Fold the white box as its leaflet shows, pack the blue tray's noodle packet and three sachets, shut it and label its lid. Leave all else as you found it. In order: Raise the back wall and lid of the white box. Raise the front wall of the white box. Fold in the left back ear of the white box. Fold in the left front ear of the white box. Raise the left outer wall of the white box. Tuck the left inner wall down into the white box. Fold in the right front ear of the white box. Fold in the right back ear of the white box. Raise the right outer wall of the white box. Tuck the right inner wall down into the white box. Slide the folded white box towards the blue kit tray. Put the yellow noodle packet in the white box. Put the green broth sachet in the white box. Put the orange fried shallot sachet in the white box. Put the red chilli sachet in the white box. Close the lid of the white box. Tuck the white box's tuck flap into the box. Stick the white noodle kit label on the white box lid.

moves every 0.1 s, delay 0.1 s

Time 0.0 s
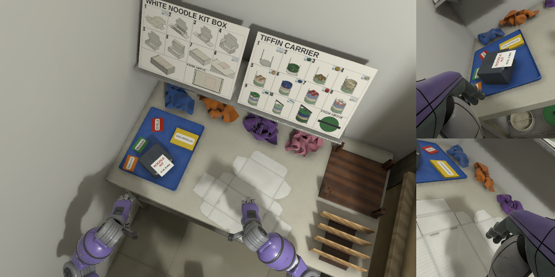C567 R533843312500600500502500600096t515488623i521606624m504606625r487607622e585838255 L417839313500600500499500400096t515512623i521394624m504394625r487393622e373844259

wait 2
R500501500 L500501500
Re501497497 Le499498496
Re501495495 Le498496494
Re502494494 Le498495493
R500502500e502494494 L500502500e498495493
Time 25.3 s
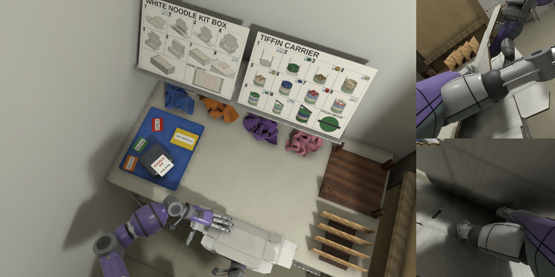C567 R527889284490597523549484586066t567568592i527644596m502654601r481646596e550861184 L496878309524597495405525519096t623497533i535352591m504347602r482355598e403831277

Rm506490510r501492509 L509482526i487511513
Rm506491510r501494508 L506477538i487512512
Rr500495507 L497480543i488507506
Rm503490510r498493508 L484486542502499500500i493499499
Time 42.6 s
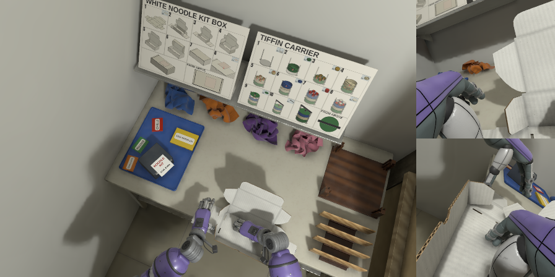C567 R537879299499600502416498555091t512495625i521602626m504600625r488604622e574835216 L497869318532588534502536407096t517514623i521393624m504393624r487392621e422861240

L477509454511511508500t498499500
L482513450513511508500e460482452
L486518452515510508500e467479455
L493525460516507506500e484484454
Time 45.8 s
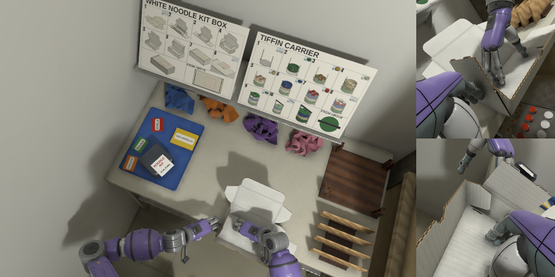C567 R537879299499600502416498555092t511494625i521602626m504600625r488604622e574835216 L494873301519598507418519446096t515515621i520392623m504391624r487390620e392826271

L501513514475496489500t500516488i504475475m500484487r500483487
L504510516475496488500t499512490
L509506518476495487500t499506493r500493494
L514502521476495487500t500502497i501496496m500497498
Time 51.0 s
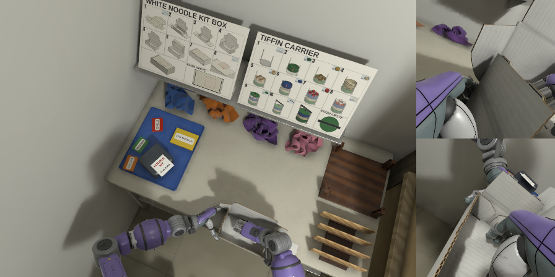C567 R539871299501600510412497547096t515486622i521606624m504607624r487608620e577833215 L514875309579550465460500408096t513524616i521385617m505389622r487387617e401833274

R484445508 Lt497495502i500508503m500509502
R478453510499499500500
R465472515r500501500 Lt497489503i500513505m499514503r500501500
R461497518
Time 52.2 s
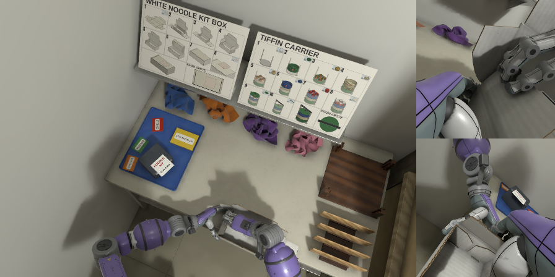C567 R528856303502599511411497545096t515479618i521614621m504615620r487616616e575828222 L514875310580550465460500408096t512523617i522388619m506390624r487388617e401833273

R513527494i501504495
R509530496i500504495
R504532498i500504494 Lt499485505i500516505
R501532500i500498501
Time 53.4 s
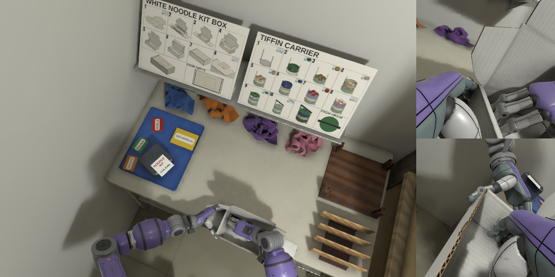C567 R532880302501599511411496545096t516479618i521608622m504609622r488613618e571836217 L513875310580550466461500408096t510523617i521387619m505391625r487388617e400832274

Ri500510496m500512497 Lt505475507i500514505m500512501
Rt502500501i500510495m501514496r500504498
Rm501515496r500501500
Rt502501501i500501499m501514495
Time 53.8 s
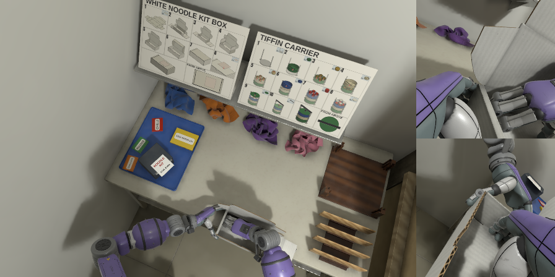C567 R529880303501599511411496545096t517478617i521616619m503610622r488617616e570836219 L513875310580550466460500408096t511521618i520386618m505390624r487388617e400832274

R494504501t500502500i500501500m501515495r500499501 Lt502478506i500517506m499514502
Rt499502500m501515494
R495505501501499503500i500499500m501516494
R497507500503499507500
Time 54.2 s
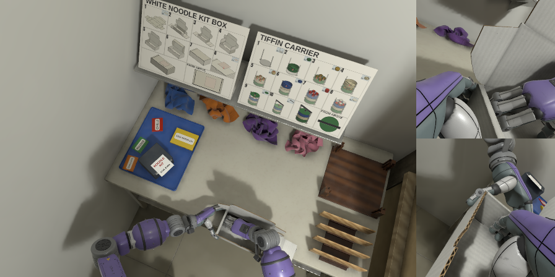C567 R530880303502599511411497545096t516479618i521617618m504611622r488616616e570836219 L513875310580550466460500408096t511520618i520385618m504389624r487387617e400832274

R498508500504499507500i500499500m502517493
R498510500m501517493 Lt501479506i501518506
R498510500502499505500i500499501m501517493
Rt500502501m500517492
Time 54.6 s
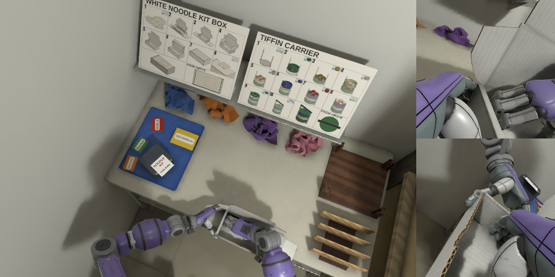C567 R530879303500599513411494546096t516479617i521615618m505613622r488616616e570837218 L513875310580550466460501408096t511520618i520385618m504389624r487387617e400832274

Rm500517492 L501501501500500500500
Rt501501501m499517492 Lt500479506m500515502
Rm499518492
Rt502502501
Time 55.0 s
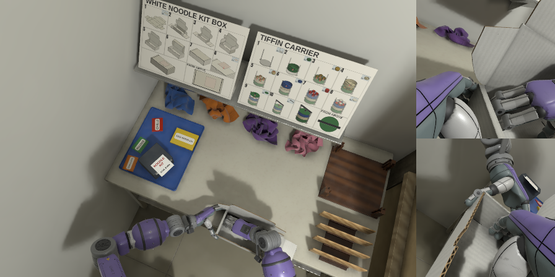C567 R530879303500599513412494546096t516479618i521614619m505613621r488616616e570837218 L513875310580550466461501408096t511521618i520386618m505390624r487387617e400832274

Rm499518491
Rm499519491 L501501501
Lt498479506i501517506
Rt502501501m498519491
hold
Lt503488505i501510504m500509502
Lt500498501i500502501m500501500
Rm498520490 Lt500500499i500499499m500499499r500499499
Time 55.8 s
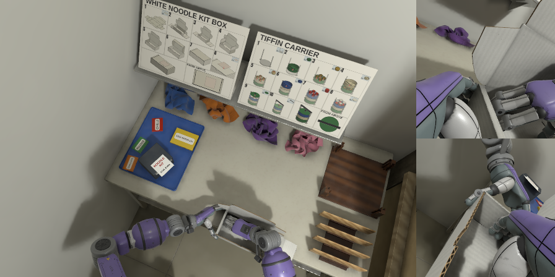C567 R530879303500599512411494546096t516479618i521614619m505614621r488616616e570837218 L512875310580550466461500408096t511522618i521386618m505390624r487387617e400831274

Lt498500499i500499499m500498499r500498499
Rm497520490 Lt500502499i500499499m500498499r500497498
Lt497502499i500499499m500498499r500496498
Lt500507495i500493494m499491492r500491494
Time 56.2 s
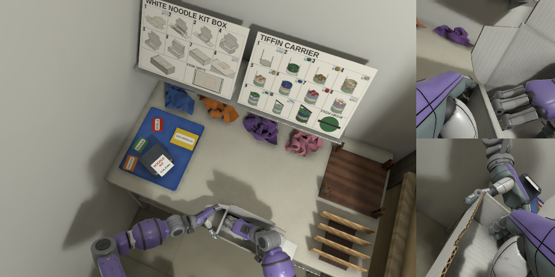C567 R530879303500599512411494546096t516479618i521614619m504614621r488616616e570837218 L513875310580550466460500408096t511524616i521382616m505387623r487385616e400831274

Rm498521490 Lt501507495i500491493m499490492r500493496
Rm498521489 Lt503506495i500493495m499492493
Lt504501499i500499499
Rt502500500 Lt503498501i500503502r500499500
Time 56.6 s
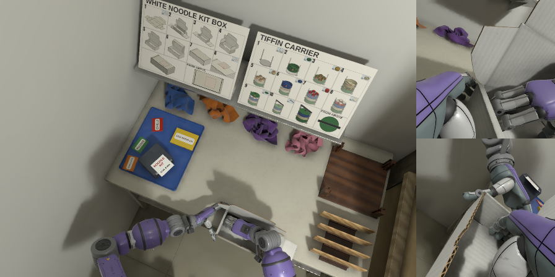C567 R530879303500599512411494546096t516479618i521614619m504614621r488616616e570837218 L513875310580550466460501408096t512532611i521374610m504377615r487378611e400832274

Lt502497502i500503503
R497510500m498522489 L495497503500499502500t502497502
L482487508502494507500
L475481513505489512500m500501500
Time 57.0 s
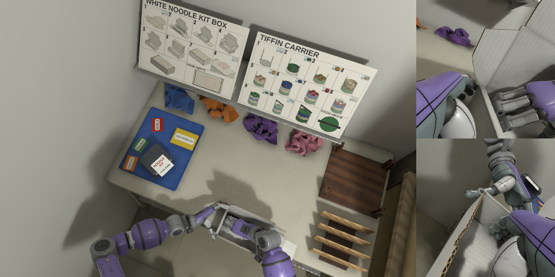C567 R530880303500599512411495546096t516479618i521614619m504614621r488616616e570837218 L512874310579551466461500408096t514530612i521377613m504377614r487377611e399832273

L482481516508484515500
Rm498522489 L492481517510481517500
Rm498523489 L495481518512480518500
L501482515511481517500
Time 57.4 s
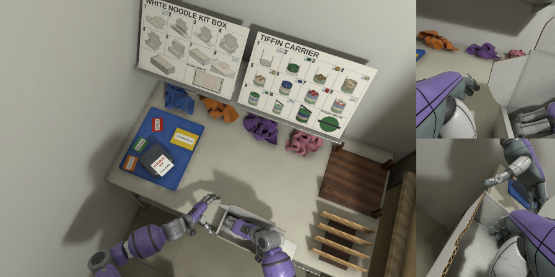C567 R530880303500599512411494546096t516479618i521614619m504614621r488616616e570837218 L503865318569572494485506401096t515529613i521377613m504378614r487377611e398839263

L512484508509484515500
Rm498522488 L517489502507489511500
L511494500504495506500
Rt502499500m498522488
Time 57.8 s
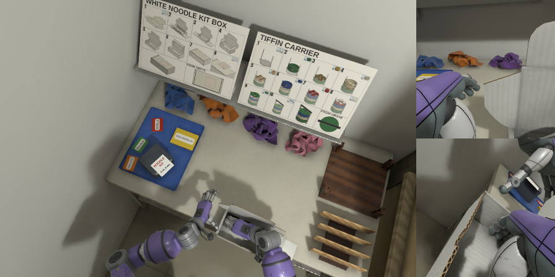C567 R530880303500599512411495546096t516480618i521614619m504615621r488616616e570837218 L506859322553583516504517402096t515529613i521378613m504378614r487377611e413848264

hold
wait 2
Rm498523488
L502501502
hold
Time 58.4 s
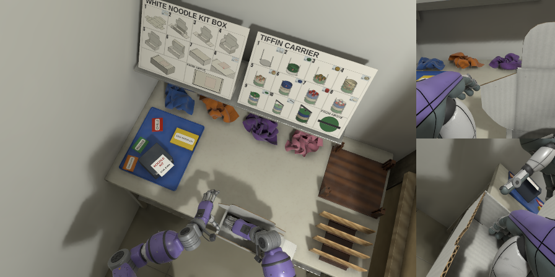C567 R530880303500599512411495546096t516479618i521614619m504615621r488616616e570837218 L506859321552584517504517402096t515529613i521378613m504378614r487377611e414848265

hold
hold
Rt503500501 L500507501
L500513500
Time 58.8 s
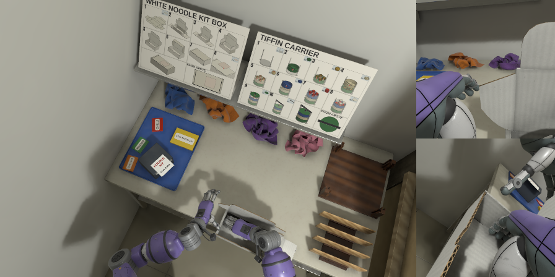C567 R530880303500599512411495546096t516478618i521614619m504615620r488616616e570837218 L507859322552583517504517402096t515529613i521378613m504378614r487377611e415848265

L500514500500499500500
L501512501
L501512501
Rt503501501m499521489 L501514500t499500500
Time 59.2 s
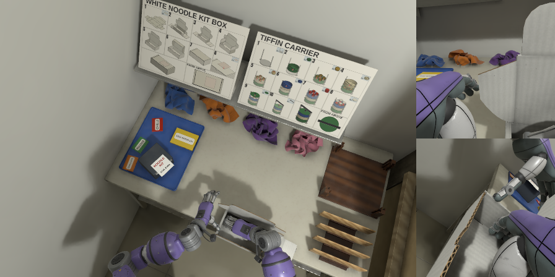C567 R530880303500599513411494546096t515478618i521614619m504615620r488616616e570837218 L507864322553583517504517402096t516530612i521378613m504378614r487377611e414850263

Rt503502501 L502513500
L504511500t497496502
L505509500t497495503
L505509499t496494503e503503497
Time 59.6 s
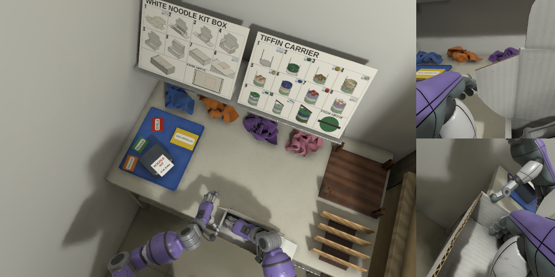C567 R530879302499599513411493545096t515478618i521614619m505616620r488616616e570837217 L507865321553584515504515401096t517533610i521378613m504378614r487377611e414850263

Rt503503501m497521490
hold
Rm496520490 Lt497495503
Rt504503501
L501507501t498501500i500495496m500494496r500495495
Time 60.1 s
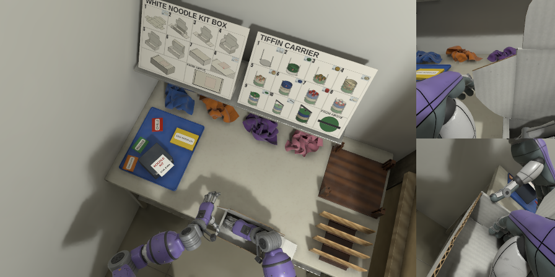C567 R530879302499599513411493545096t515478617i521614619m505617620r488616616e571837217 L507865321553584514503515401096t515532610i521378613m504378614r487377611e414849264

R497512502500499503500t504504501m496518490 L493495505t498506496i500493494m500492494r500492493
R497513502498499500500t504503501 L484483509502500499500t498507495
R496513501498500499500t505503502m497517491 L482484509498508492500t498506495
R497514500498500499500t504500501m498513493 L485492504492517484500t501501498
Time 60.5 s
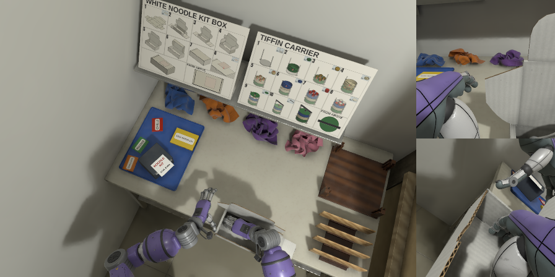C567 R530880303503599511411498545096t516481618i521614619m502622618r488616616e570836219 L503860323555583513502515401096t513537607i521371608m504370609r487370605e411847264

R497513499499500500500t501499501m500504498 L486497502489521480500t502499499
Rt500502501i500497501m503497500 L488496502489521480500t503499500e459451514
Rt499508503i500494503m503492502 L491496502491516484500t500499500e473453518
Rt500514504i500491503m503491502 L494495502493512488500t501500500e485465515
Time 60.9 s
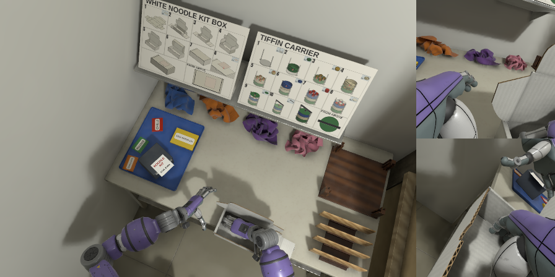C567 R529881303505599510411499546096t515479618i520615619m502622617r488616616e570836220 L499858322574565483475503403096t515537606i521371607m504370608r487369604e393832267

R500511499499499500500t500523506i501487504m501491502 L496497501493510490500e494480510
R500511499t501524507i501486505m501494502 L498498500494508491500e500496503
Rt501526507i501485505m501494502 L512494489496506493500
Rt501527506i501485505 L530490475
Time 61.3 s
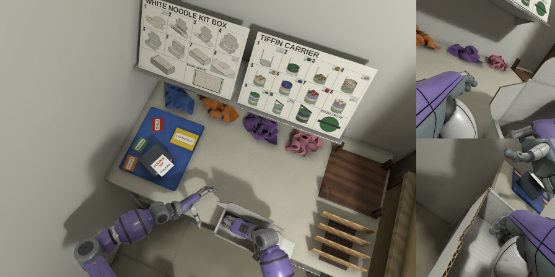C567 R529880303504599510411499545096t515480618i520614619m504614618r488616616e569836220 L497856321578553468463500407096t515537606i521371607m504370608r487369604e390822272

Rt501524505i501487504m500497501 L524492469
Rt501521505i501489504m500498501 L505495471
Rt501517504i501491503m500500501 L493500474
Rt501514504i501492503m500501500 L493502473
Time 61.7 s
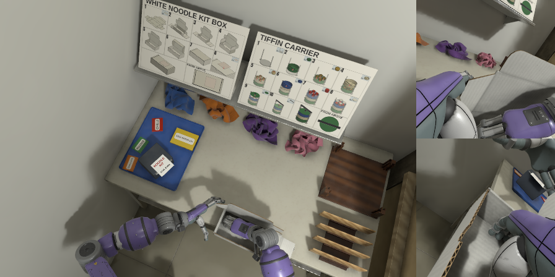C567 R530880303505599510411500545096t514483620i520612620m504612619r488616616e570836220 L504853307579551466460499408096t516537606i521370607m504370608r487369604e390824270

Rt501512503i501494502m500501500 L500503473
Rt500509503i501496502m500502500 L508503475
Rt500505502i501498501m500503500 L517501481m500502501
Rt500503501i501500500m500503500 L524498489i502506505m500502501
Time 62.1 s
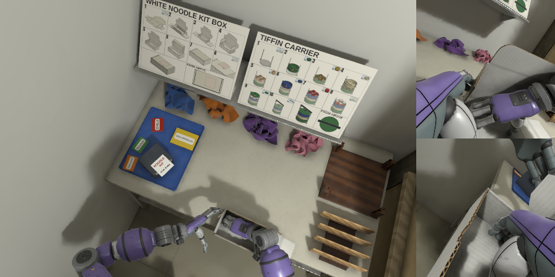C567 R529880303505599510411499545096t515483619i520611621m504612620r488616616e570836220 L505854297579550466461499408096t516537606i519365603m504368608r487369604e387828264

Rt500502501 L521498495i504508506
Rt501501500i501502499m500501500 L509500499i504508506
Rt501500500m500501500 L484498502i503505503
Rt501499500 L459496503i501501501
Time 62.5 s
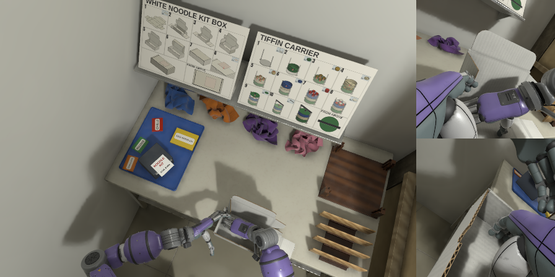C567 R529880303504599510411499545096t514482619i520612620m504615620r488616616e569836220 L510853294579550466461499408096t516537606i522373609m504370608r487369604e393835263

Ri501502500m500501500 L451496503i499498499
L457497504i498497498
Rt501500500 L463498505i499497498
Rm500502500 L479500503
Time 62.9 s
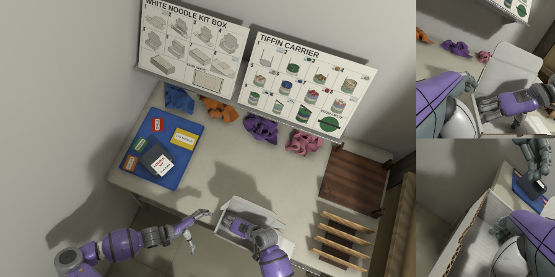C567 R529880303504599510411499545096t514480619i520613620m504614619r488616616e569836220 L490851296579551466460500408096t516537606i521372608m504370608r487369604e377811263

hold
Rt501500500 L500500501
hold
Ri501500499
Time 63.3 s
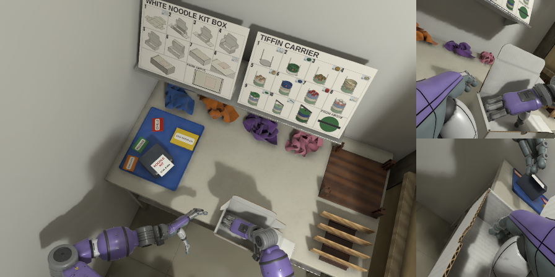C567 R529880303504599510411499545096t514480619i520614620m504615619r488616616e569836220 L487851296579550465460499408096t516537606i521370607m504370608r487369604e375801264

hold
Rt501501500i501499500
Rt501505502i501497502m500499501 Le499506496
Rt501510503i500495502m500498501 Le499510494
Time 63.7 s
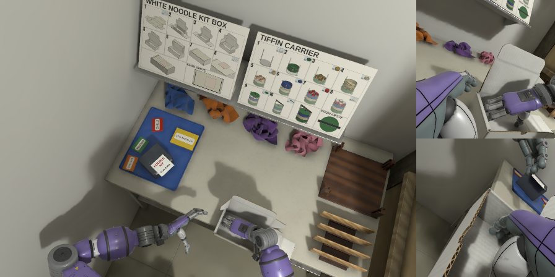C567 R529880303505599510411499545096t514480618i520614619m504615619r488616616e569836220 L487851296579550465460499408096t516537606i521370607m504370608r487369604e375801264

Rt501516505i500492503m500496502 Le498514491
Rt501514505 Le498520487
Ri501493503 Le499529481
Rt501513504m501497501 Le502537476
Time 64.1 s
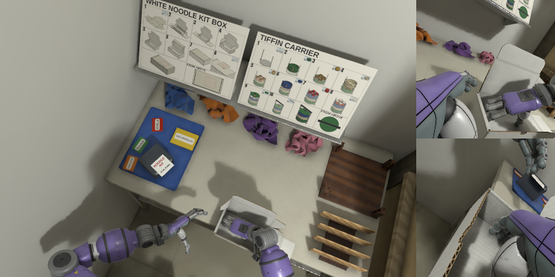C567 R529880303505599510411499545096t514481619i520613619m504616619r488616616e569836220 L487850296579550465460499408096t516537606i521370607m504370608r487369604e374807260

Rt501512503 Le506542473
Rt501511503i501494502 Le511544472
Rt501510503i500495502m500497501 Le515543473
Rt501509503 Le520544473
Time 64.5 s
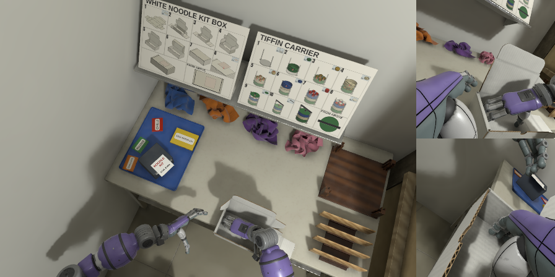C567 R529880303504599510411499545096t514481618i520613620m504616619r488616616e569836220 L487851296579550465460499408096t516537606i521370607m504370608r487369604e377824249

Le517532481
L501501501
Rt501508503i501496502m501498501
hold
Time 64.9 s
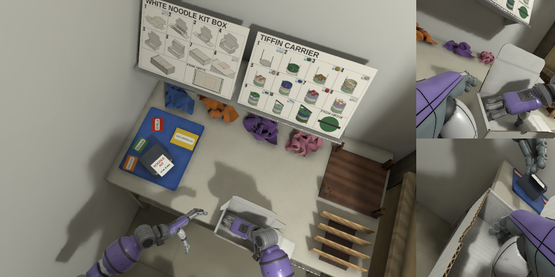C567 R529880303504599510411499545096t514481618i520613620m503616619r488616616e569836220 L487851296579550465460499408096t516537606i521370607m504370608r487369604e383837241

hold
R501504498t501513504i501491503m500497501r500493504 L497498496507507507500t499495505i500506505m500505505r500505505
R503493497t501526506i500484505m500493502 L495496491514514514500t499489509i500511509m500510509r500511509
R508475495499502502500t502539505i500476506m500488502 L497495489517518517500t500488509i500513510m500512510r500513510
R514458491498504504500t502533502i500481504 L502496488518519516500t500490507i500512509m500513509r500513509
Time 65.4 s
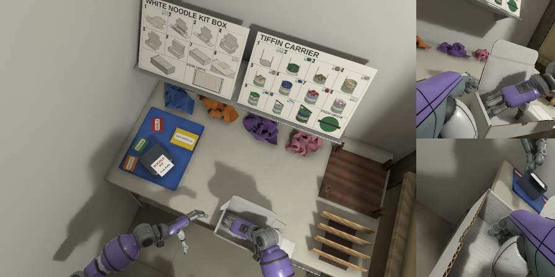C567 R529880303505599510411500545096t514486620i521610621m504614620r488613618e570836220 L486850294573559464454503412096t515534609i521373609m504372611r487371607e381832245

R515452487494507504500t501525500i500485503m500490503r500498501 L510496488518519514500t500493504i500512508m500513508r500512508
R499502500500500500500t500467496i501516498m500508501 L500500500499499499500i500512507m500513506r500512507e500501499
R493523507t499464498m500505502 Lt500496502i500507504m500506503r500505503e497508484
Rt500477500i500512498m500501502 Lt500496503i500507503m500505502r500506502
